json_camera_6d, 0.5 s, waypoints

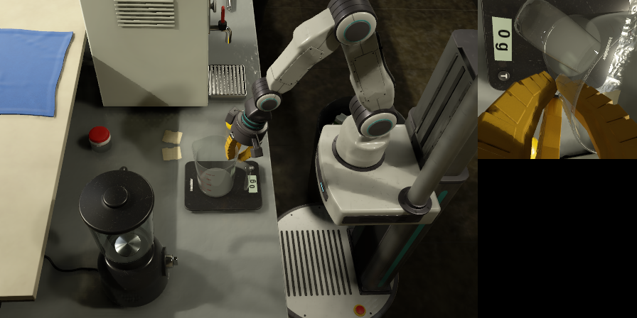R -11 -8 1388, -32 60 73, -84 17 -51, 5. Camera 1223, 6 -60 -80
{"arm": {"position": [-0.011, -0.008, 1.388], "rotation": [0.433, 0.778, -0.456, -0.844, 0.172, -0.508], "gripper": 0.005}}

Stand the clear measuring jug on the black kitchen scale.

{"arm": {"position": [-0.012, -0.001, 1.395], "rotation": [0.439, 0.779, -0.448, -0.836, 0.172, -0.521], "gripper": 0.000}}
